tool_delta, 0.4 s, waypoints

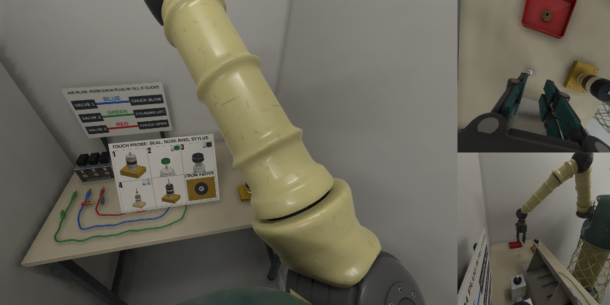R 39 576 732, 0 100 0, 19 0 -98, 33. Base. Head -40 40. Camera 737, 0 64 77, 100 0 0

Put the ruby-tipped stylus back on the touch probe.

R498486567501500433500 B500500500 E501500
